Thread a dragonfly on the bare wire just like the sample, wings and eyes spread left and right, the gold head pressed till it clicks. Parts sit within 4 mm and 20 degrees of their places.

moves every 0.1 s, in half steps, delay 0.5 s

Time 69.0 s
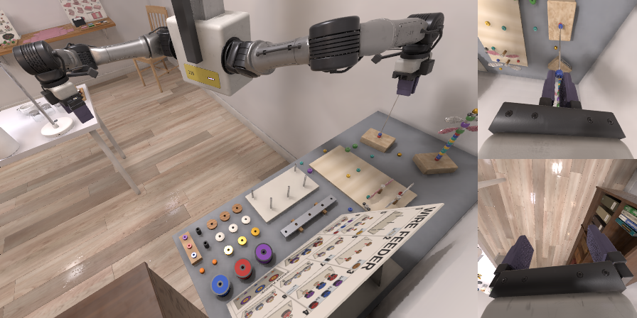C547 R363596398500600500579500439094e335578469 L626608409511598483583500555012e549553378

L500524500471500480500
L500526500471500480500
L499526502471500480500
L499526502471500480500
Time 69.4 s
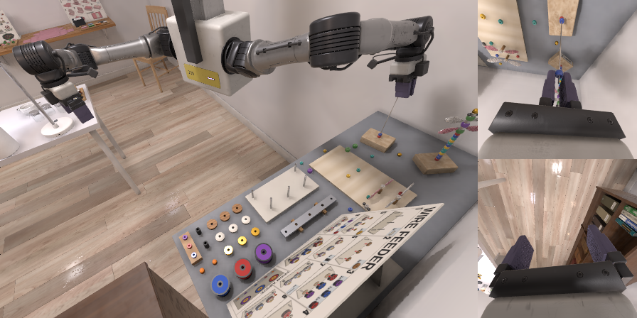C547 R363596398500600500579500439094e335578469 L626611409518595473583500555012e549551379

L499530502472500482500
L499546502479500487500
L500562500488500492500
L500558500495500496500
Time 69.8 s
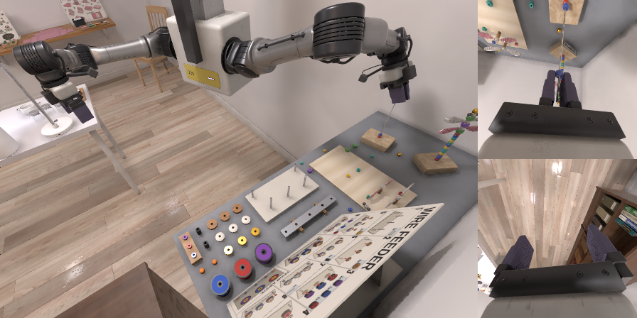C547 R362596398500600500579500439094e335578469 L626616409531583453583500555012e552548382

L500546500498500499517
L500524500
L500508500
hold
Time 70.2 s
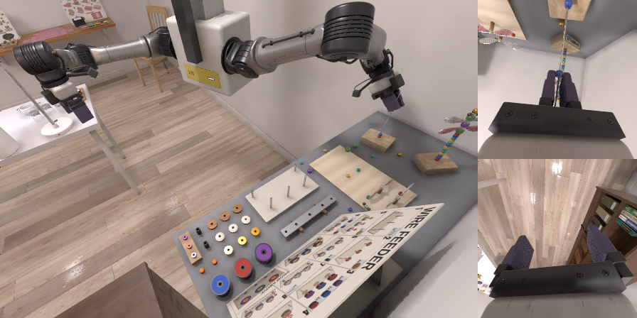C547 R363596398500600500579500439094e335578469 L625625410541569440583500556012e558550386

hold
hold
L499498502
L491498516
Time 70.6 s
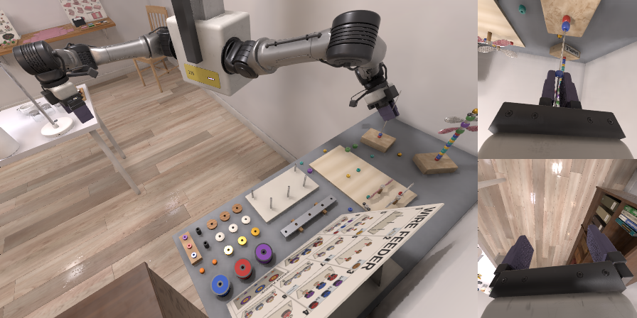C547 R363596398500600500579500439094e335578469 L625633410541568439583500556016e563555387

L480496529
L465498535
L451500532504500501500
L430506506514500509500
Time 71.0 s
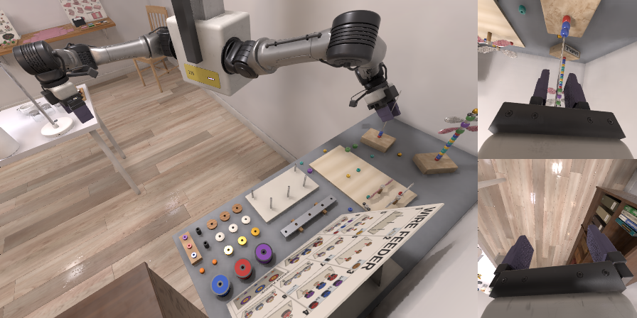C547 R363596398500600500579500439094e335578469 L625633410541568439583500556029e563555387

L413512475524500516500
L408518453527500520500
L412522441529500520500
L418524435531502521500
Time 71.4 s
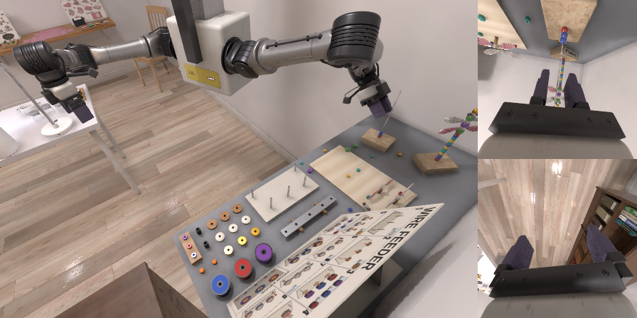C547 R363596398500600500579500439094e335578469 L620632416541568439583500556029e563555387

L424526430531502521500
L432530425531500521500
L440532421529500520500
L452534417529500520500
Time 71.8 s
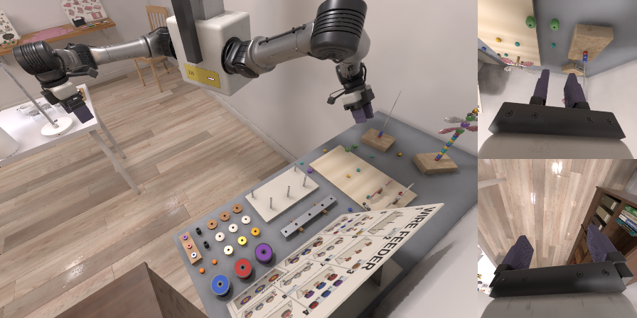C547 R363596398500600500579500439094e335578469 L601635410533581452583500556029e551547382

L465536415529500520500
L486538415528500518500
L505536422524500516500
L517530442517500512500
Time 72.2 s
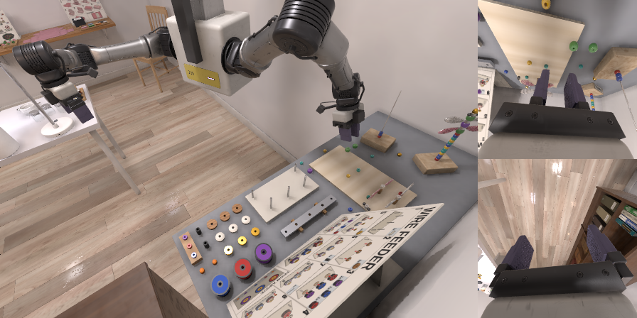C547 R362596398500600500579500439094e335578469 L585641394519594473583500555029e531540376

L521520467508498507500
L515510486503498503500
L506502496
hold
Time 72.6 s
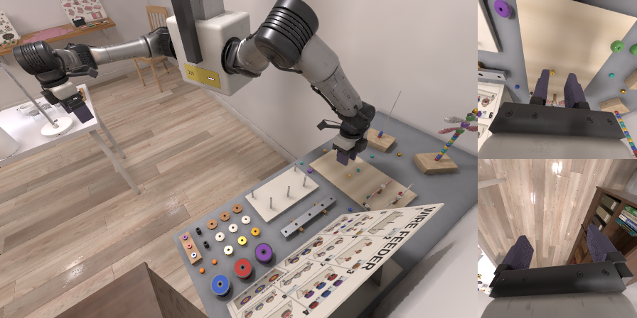C547 R362596398500600500579500439094e335578469 L580650375505600494584499555029e522543372

hold
L502514501
L502528501
L499530502
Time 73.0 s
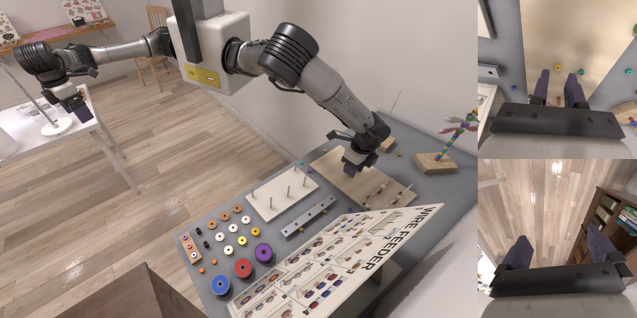C547 R363596398500600500579500439094e335578469 L583653369500600501583500555029e522552367

L499526502
L500524500
L500520500
L500510500
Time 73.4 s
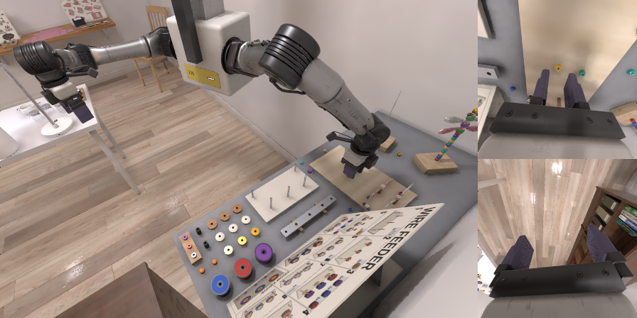C547 R363596398500600500579500439094e335578469 L583656369500600500583500555029e523553367

hold
hold
L500500500500500500480
hold
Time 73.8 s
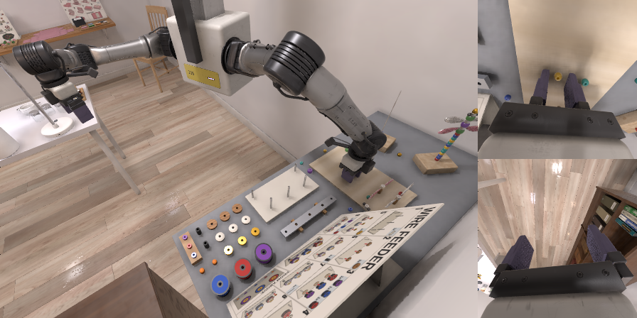C547 R363596398500600500579500439094e335578469 L583661369500600500583500556029e526556367

hold
hold
hold
hold
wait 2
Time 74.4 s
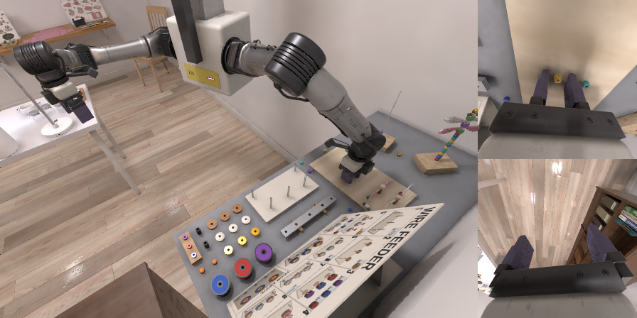C547 R363596398500600500579500439094e335578469 L583662369500600500583500555029e526557367

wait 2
L500480500
L502458501
L510436508
L521418520
L532410532
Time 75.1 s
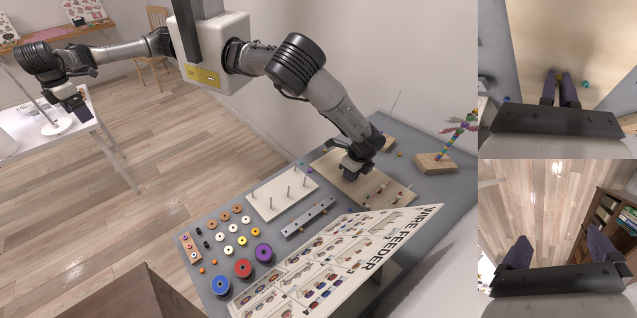C547 R363596398500600500579500439094e335578469 L583662369500600500583500555011e526557367

L537412540
L542416544e513460523
L547418547e522466524
L552422553
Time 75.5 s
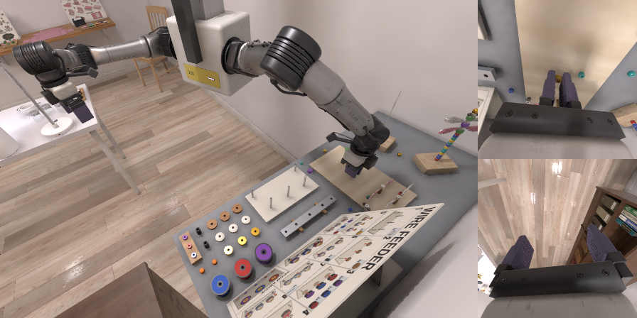C547 R362596398500600500579500439094e335578469 L584654370500600500583500555011e523553367

L553426556
L557430557
L559434558
L560438560
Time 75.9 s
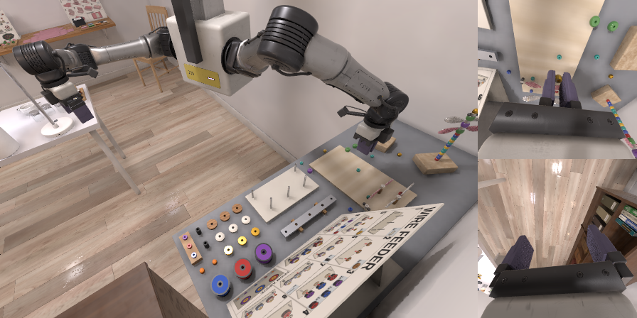C547 R362596398500600500579500439094e335578469 L592634377500600500583500555011e523544371

L561444563
L563452565e558490534
L559462562
L547482547
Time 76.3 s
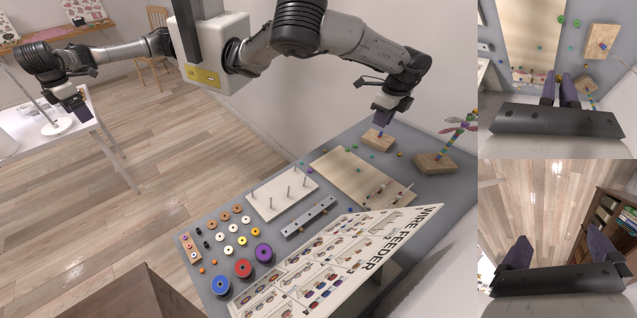C547 R362596398500600500579500439094e335578469 L603617389500600500583500556011e529539376

L534498532
L516504516
hold
L500500500
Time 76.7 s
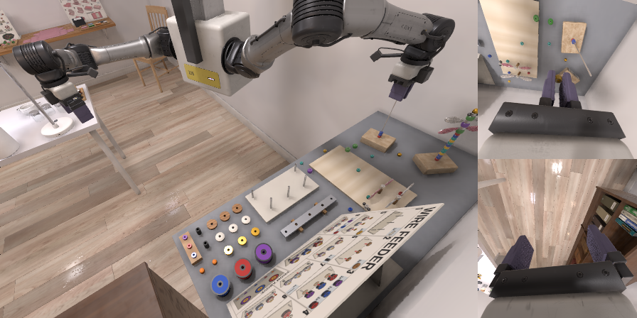C547 R362596398500600500579500439094e335578469 L617605403500600500583500555011e541537382

hold
hold
L500504500
L500510500
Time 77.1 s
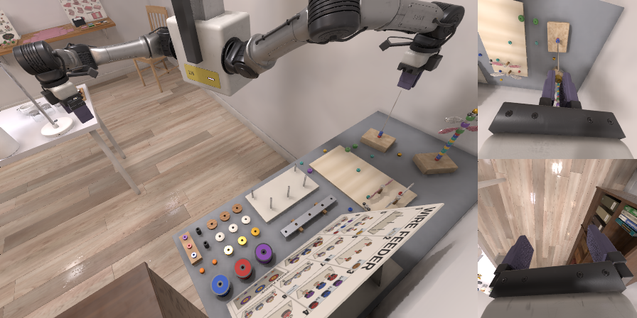C547 R363596398500600500579500439094e335578469 L625603411500600500583500555011e549538386

L500512500
L500510500
L500510500
L500510500
L500510500
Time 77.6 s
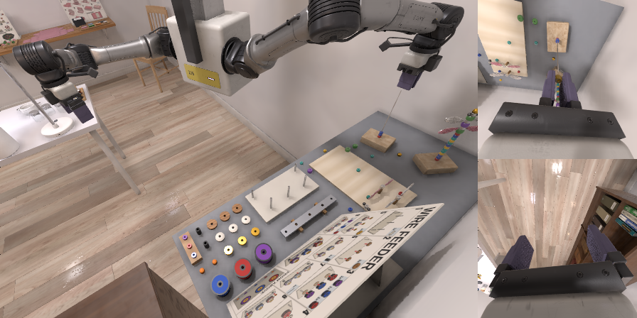C547 R363596398500600500579500439094e335578469 L625604411500600500583500555011e549539386

L500510500
L500510500
L500510500
L500510500
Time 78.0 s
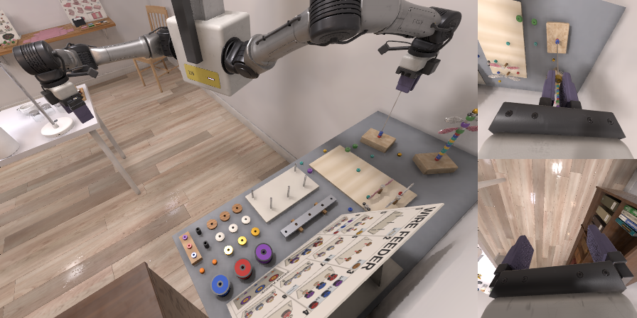C547 R363596398500600500579500439094e335578469 L625606411500600500583500555011e549539386

hold
L500502500
hold
hold
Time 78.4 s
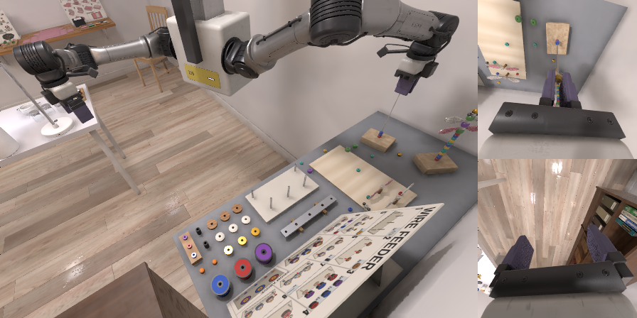C547 R363596398500600500579500439094e335578469 L625608411500600500583500555011e550540386

L500504500495500496500
L500508500488500492500
L500514500483500488500
L500518500478500484500
L498520499472502482500e503480518
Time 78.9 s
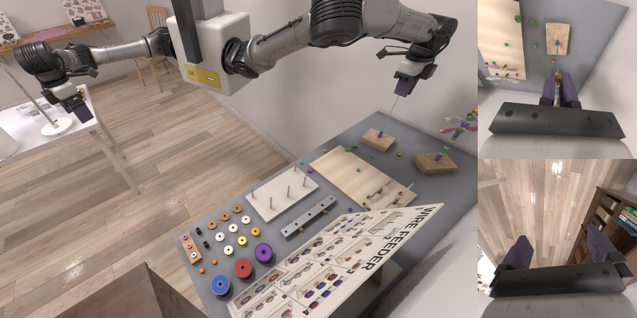C547 R363596398500600500579500439094e335578469 L625609411500600500583500555011e550541386

L500522500470500482500e505492510
L500522500472500482500e509502505
L500522500472500482500e512508502
L500522500473500480500e515514501
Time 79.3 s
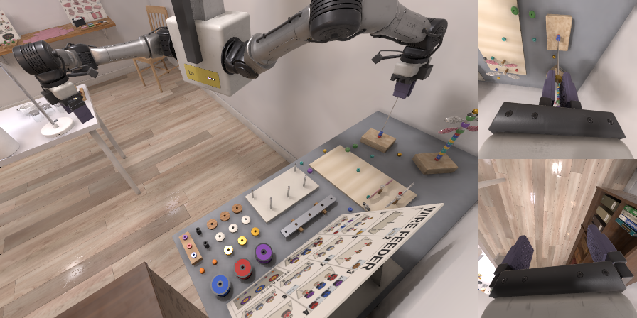C547 R363596398500600500579500439094e335578469 L625611411508599490583499555011e550538387

L500524500471500480500e520520498
L498522499470500482500e522526497
L500524500472500482500e525534496
L499536502480500485500e528544492
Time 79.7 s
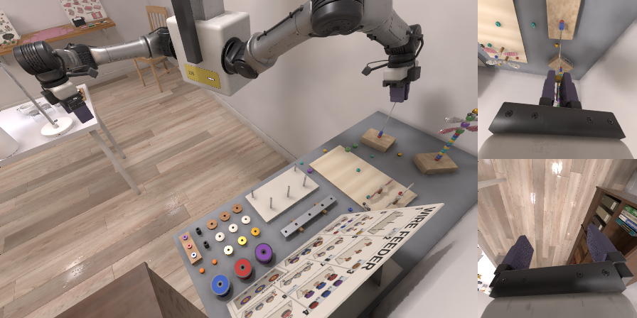C547 R363596398500600500579500439094e335578469 L625616411521593469583500555012e551536390

L499548502485500489500e528550491
L498550499491500495500e527540496
L500542500498500499517
L500524500
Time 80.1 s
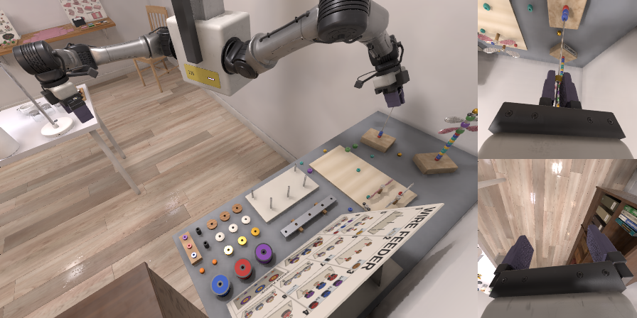C547 R363596398500600500579500439094e335578469 L625621411534580450583500555012e555540390

hold
hold
hold
hold
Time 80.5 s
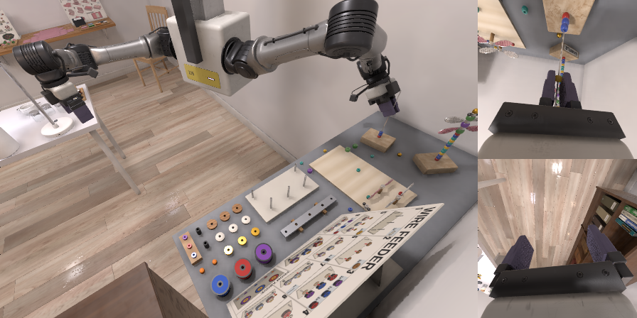C547 R363596398500600500579500439094e335578469 L625630411539572443583499556011e561549388

L499500504
L491498516
L479496527
L464498526503500503500
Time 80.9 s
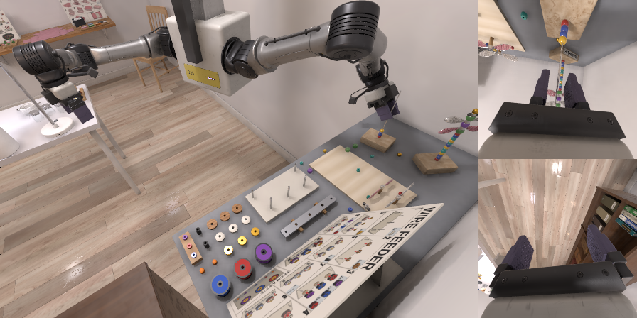C547 R363596398500600500579500439094e335578469 L625632411539572443583499556028e562551388

L452500518508500507500
L442506491517500512500
L438512465526500517500
L442516447530500518500
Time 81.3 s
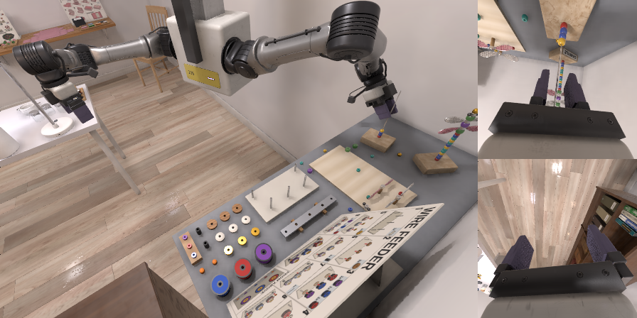C547 R363596398500600500579500439094e335578469 L623632413539572443583499556028e562551389

L447522442531502521500
L463532441530500523500
L479540442531500521500
L503548448532500519500
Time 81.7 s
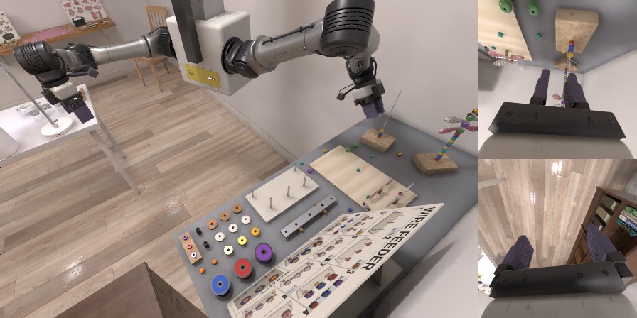C547 R363596398500600500579500439094e335578469 L612633414534580450583500556028e558548387

L522554459531500521500
L537554472529500520500
L544550481526500517500
L539540490519500513500
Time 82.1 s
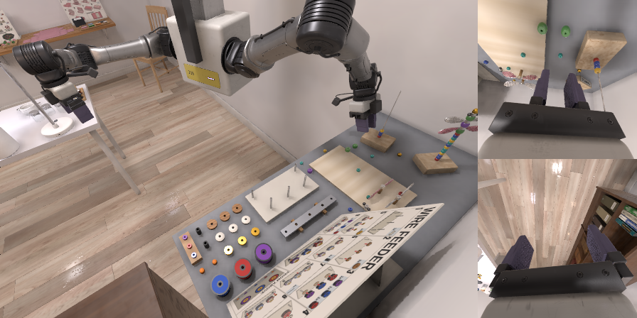C547 R362596398500600500579500439094e335578469 L602639401520593470583500556028e543542380

L529528495510500508500
L516514497
hold
hold
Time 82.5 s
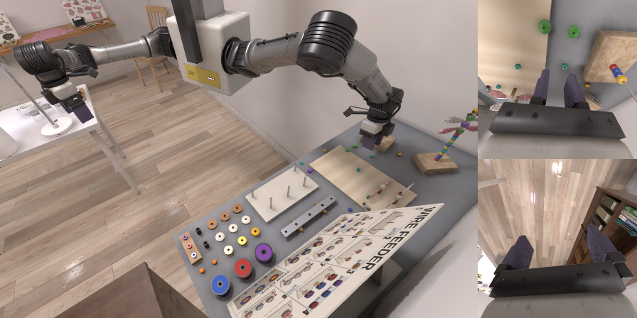C547 R363596398500600500579500439094e335578469 L608650393505600493583500555028e544551376

hold
L502514501
L502528501
L499530502
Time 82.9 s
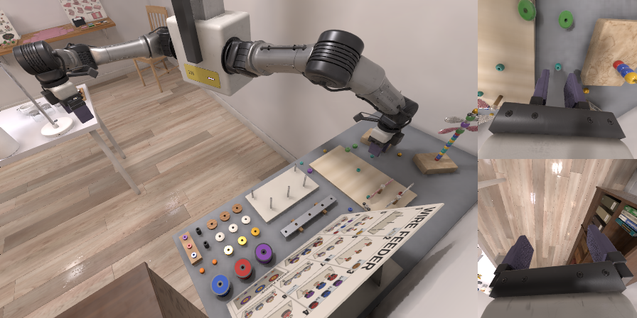C547 R363596398500600500579500439094e335578469 L613655392500600500583500555028e550560375

L498528499
L500524500
L500518500
L500510500
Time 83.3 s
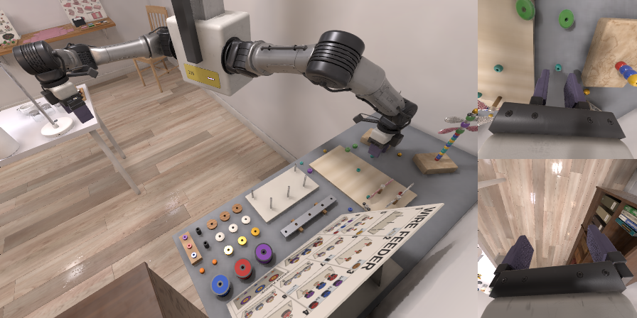C547 R363596398500600500579500439094e335578469 L613658392500600500583500555028e550560375

hold
hold
L500500500500500500480
hold
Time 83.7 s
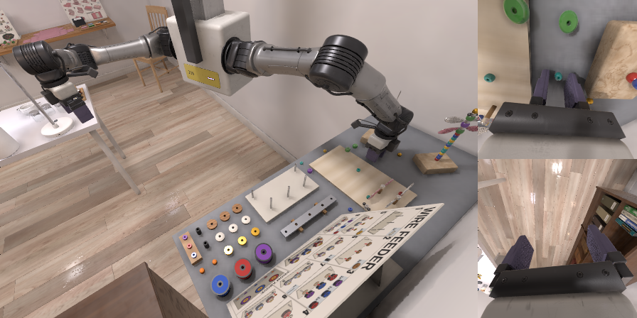C547 R363596398500600500579500439094e335578469 L613663392500600500583500555028e553563376

hold
hold
hold
hold
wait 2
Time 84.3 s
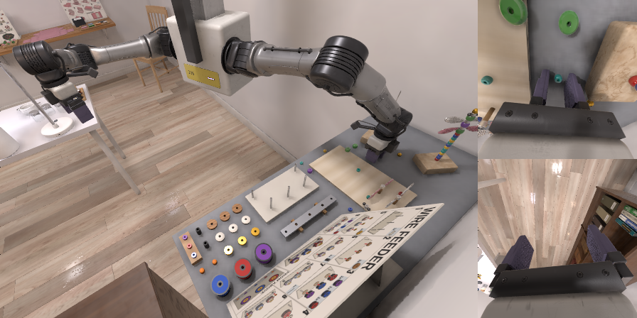C547 R363596398500600500579500439094e335578469 L613664392500600500583500555028e553564376

L500482500
L500460500
L501436498
L500418500
L500406500
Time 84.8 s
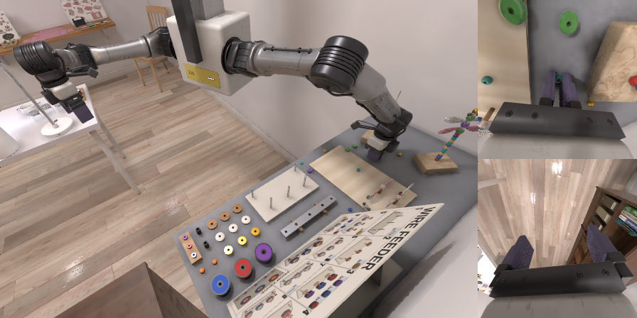C547 R363596398500600500579500439094e335578469 L613664392500600500583500555012e553564376

L501400503
L503398505
L504400506
L509402511e480466508
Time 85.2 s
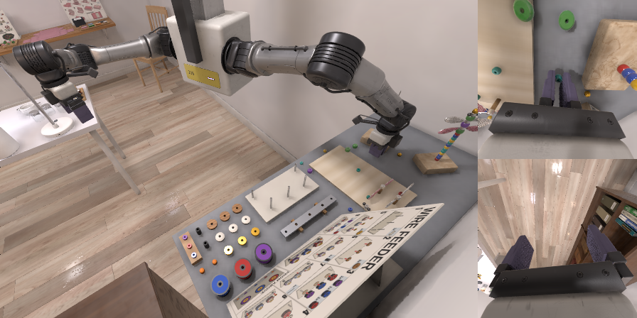C547 R363596398500600500579500439094e335578469 L613653392501600499583500555012e548558375

L513402519e489466513
L520408530
L527416540
L534434556
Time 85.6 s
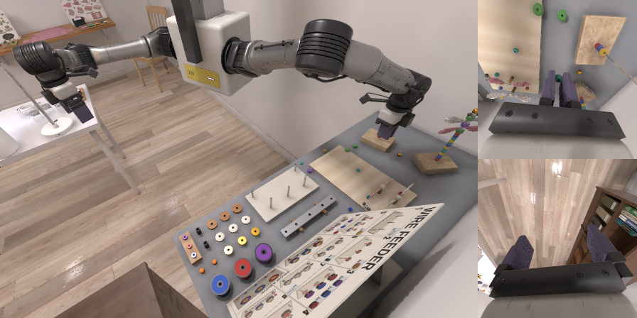C547 R363596398500600500579500439094e335578469 L613634392501600499583500555012e542552374

L540454564
L533480553
L523500537
L511506518
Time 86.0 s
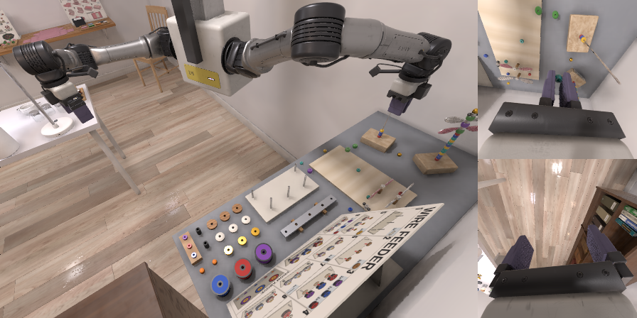C547 R363596398500600500579500439094e335578469 L616612396501600499583500555012e539546376

hold
L500502500
hold
hold
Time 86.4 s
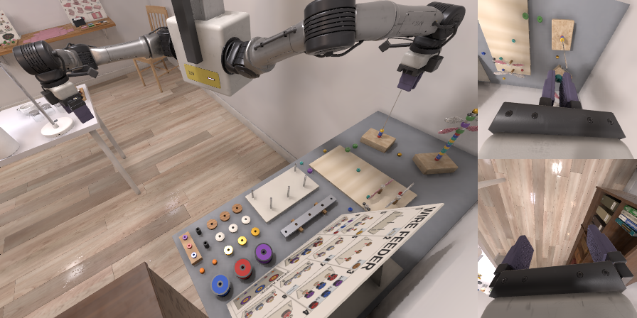C547 R363596398500600500579500439094e335578469 L623602408500600499584500555012e547544381

L500504500
L500508500
L500508500
L500508500
L500510500
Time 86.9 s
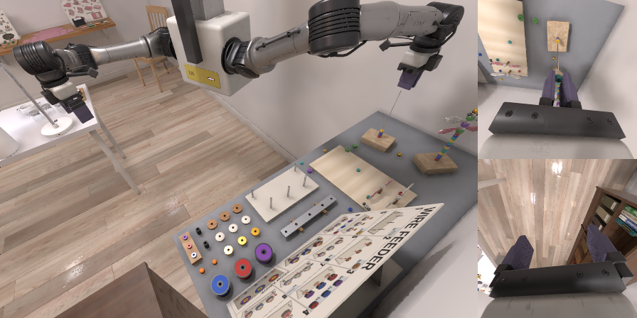C547 R363596398500600500579500439094e335578469 L625603411500600500583500555012e549545382

L500510500
L500510500
L500510500
L500510500
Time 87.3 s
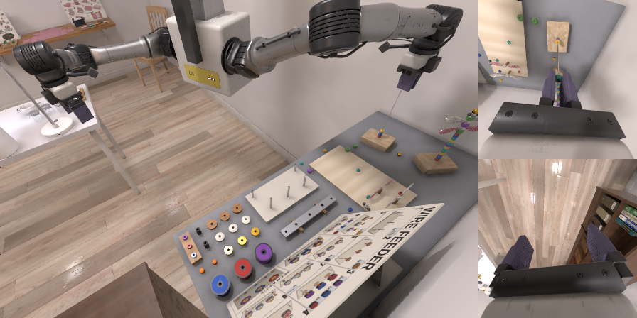C547 R363596398500600500579500439094e335578469 L625604411500600500584500555012e549545382

L500510500
L500510500
L500510500
hold
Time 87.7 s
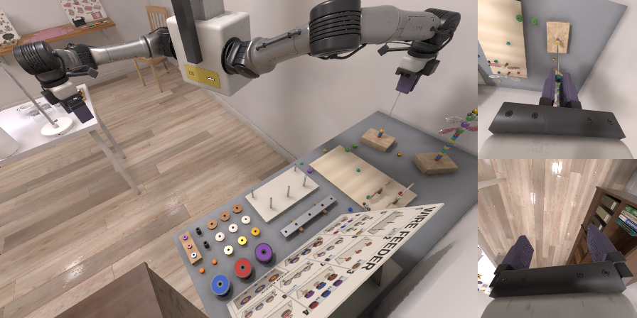C547 R363596398500600500579500439094e335578469 L625606411500600500583500555012e549546382

hold
hold
L500504500495500496500
L500508500490500492500
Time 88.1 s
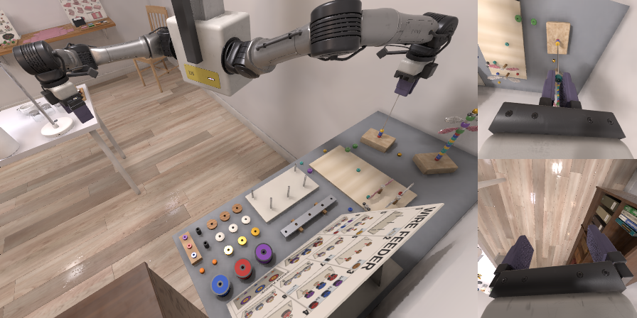C547 R363596398500600500579500439094e335578469 L625609411500600500583500555012e550547382

L500514500483500488500
L500516500478500484500e499472516
L500520500474500483500
L501520498472500482500
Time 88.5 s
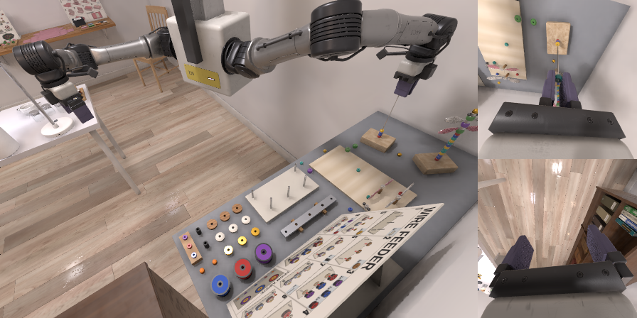C547 R363596398500600500579500439094e335578469 L625609411501600499584500555012e550547381

L500522500472500482500
L500522500472500482500
L500522500472500482500e516498514
L500524500472500482500e518516502
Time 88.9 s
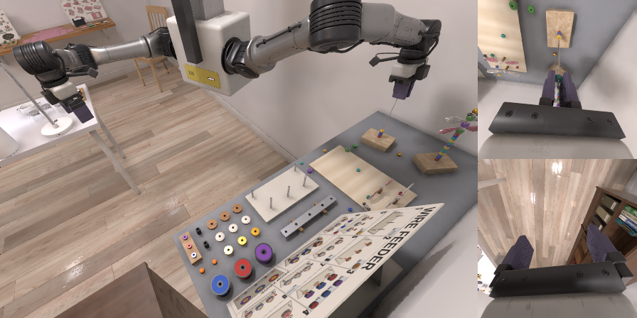C547 R363596398500600500579500439094e335578469 L625612411511598485583499555012e549543384

L500524500472500482500e522526497
L500524500472500482500e525532496
L500532500476500484500e527540494
L499536502481500487500e526544492
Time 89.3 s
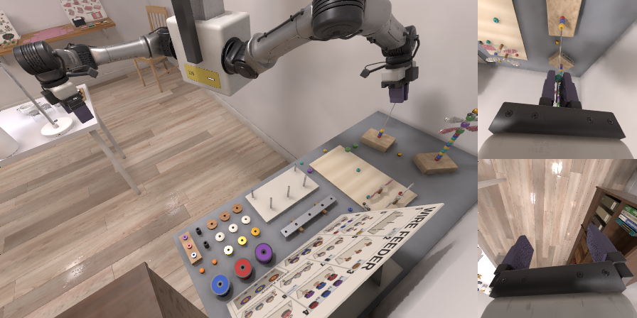C547 R363596398500600500579500439094e335578469 L625616411524590464583500555012e551538389

L500538500490500492500e521536494
L500538500497500497517
L500524500
hold
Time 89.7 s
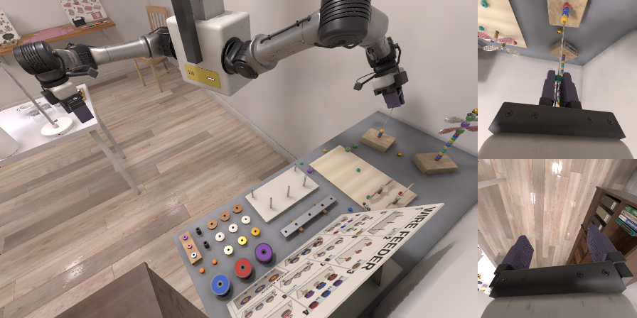C547 R363596398500600500579500439094e335578469 L625622411535577447583500555012e556542389

hold
hold
hold
L497500503
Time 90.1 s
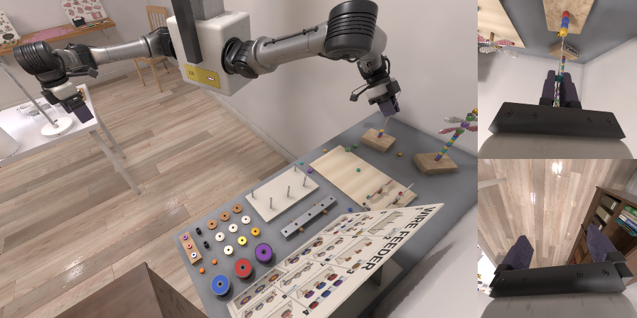C547 R363596398500600500579500439094e335578469 L625629411539572442583499555012e561550388

L489498515
L478496528
L460498531503500503500
L442502523508500507500
L425510492517500512500
